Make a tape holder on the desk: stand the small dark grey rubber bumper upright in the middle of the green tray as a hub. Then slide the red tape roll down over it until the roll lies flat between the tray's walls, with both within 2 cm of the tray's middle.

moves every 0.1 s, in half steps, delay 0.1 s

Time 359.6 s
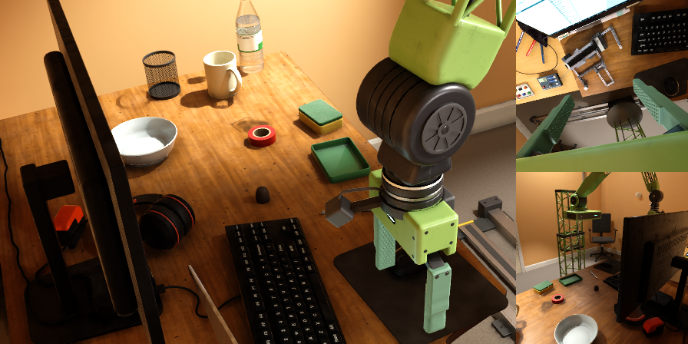C535 R530664412500600500465500594104e585504441

hold
B500498500
B500493500
B500487500
B500479500
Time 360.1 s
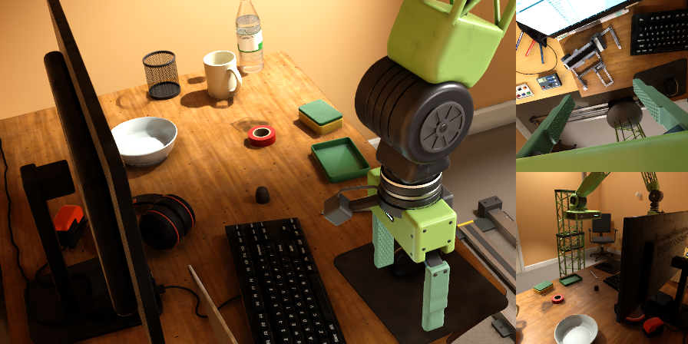C535 R529664415500600500465500594104e585504444

B500472500
B500466500
B499461500
B499455501
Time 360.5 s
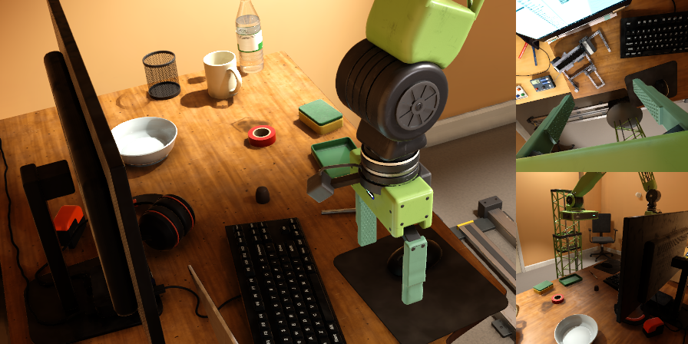C535 R524664428500600500465500594104e580504457

B500450501
B500445501
B500441500
B499438500
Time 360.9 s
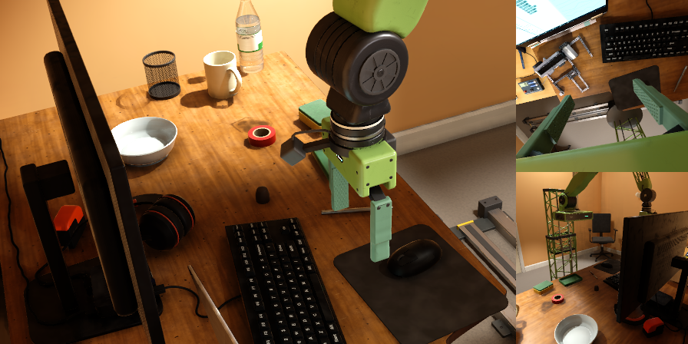C535 R516664449500600500465500594104e572504478

B499435500
B500433501
B499432501
B499431501
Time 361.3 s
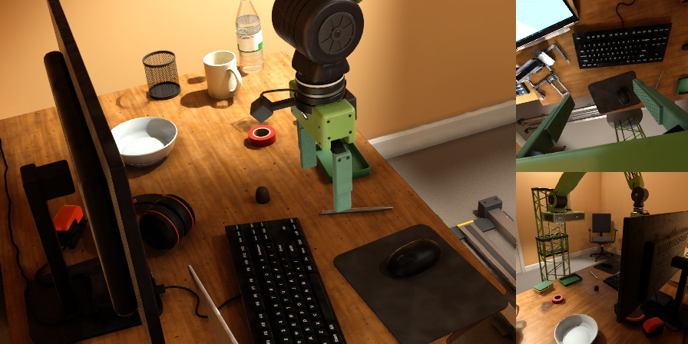C535 R507664476500600500465500594104e563504505

B500430500
B499431500
B499432500
B500434501
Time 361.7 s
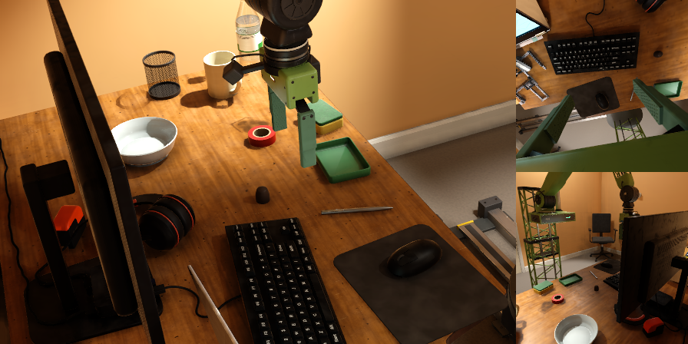C535 R497664504500600500465500594104e552504533

B499437501
B499440501
B500444500
B499449500
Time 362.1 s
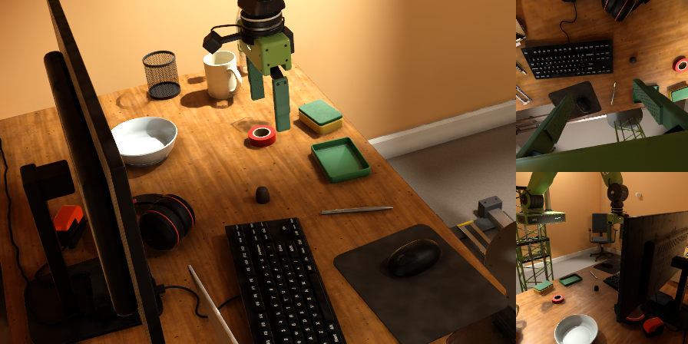C535 R488664527500600500465500594104e544504557

B499454500
B500459501
B499464501
B499470500
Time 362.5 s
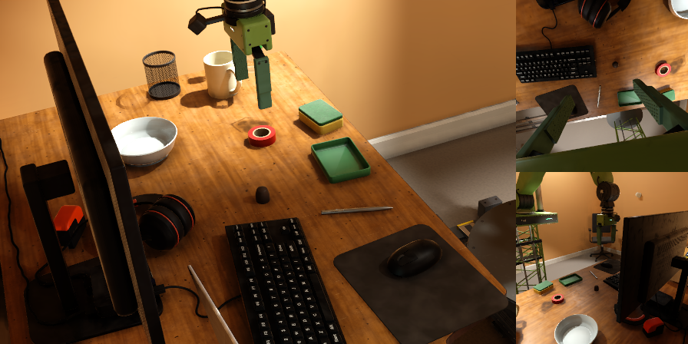C535 R482664544500600500465500594104e538504574

B500477500
B500484500
B500491500
hold
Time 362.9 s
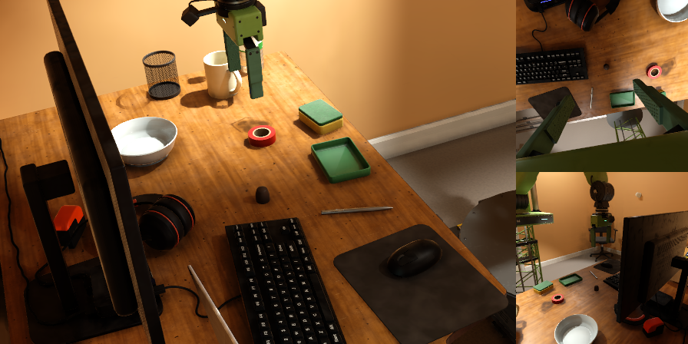C535 R479664551500600500465500594104e535504581

hold
hold
hold
hold
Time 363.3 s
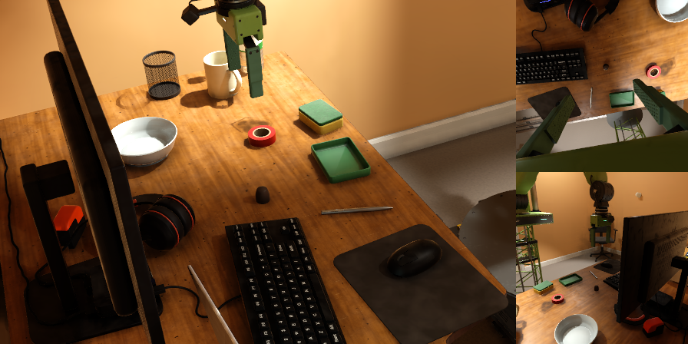C535 R479664551500600500465500594104e535504580

hold
R500530502500502500491
R503564504500504500480
R501594506
R503604508500504500477
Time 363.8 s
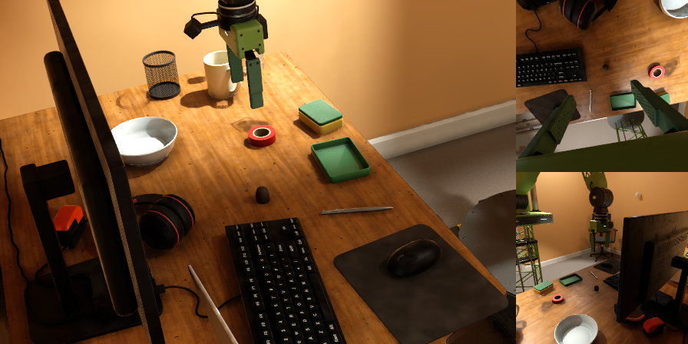C535 R480676552500600500466500594084e530512578

R504612509
R503614508500504500486
R503612508500506502500
R503610508500506502491
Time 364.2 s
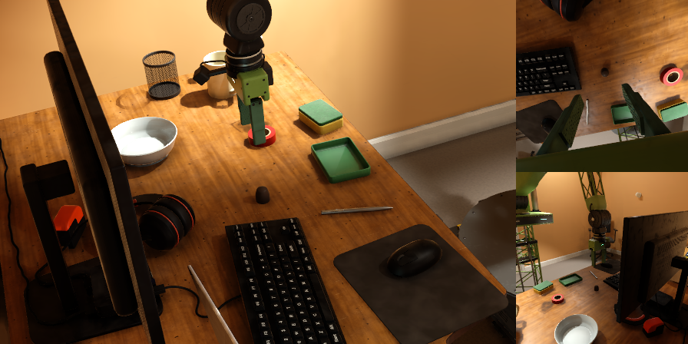C535 R480697554500600500469500595062e522525575

R503604508500504500500
R502592510498504500500
R503570508498504500500
R503552506500504500500
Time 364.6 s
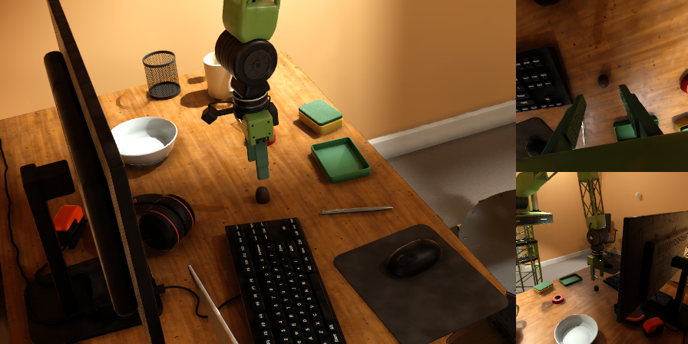C535 R481718555500600500472500596056e513543571

R503528504
R500510502
hold
hold
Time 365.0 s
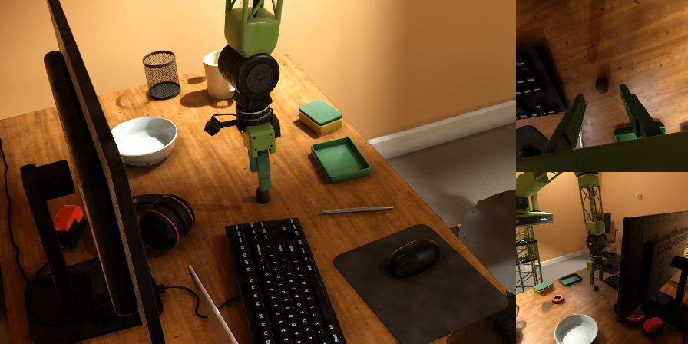C535 R481723556500600500474500596056e511549571

R500518500
R500536500
R500546500
R500540500
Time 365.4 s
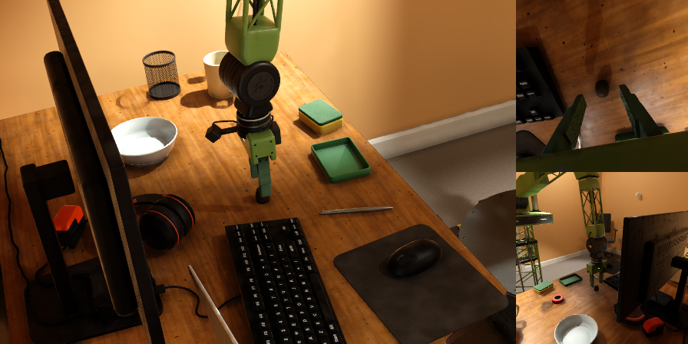C535 R481729556500600500474500596056e510553570

R500530500
R500524500
R500512500
hold
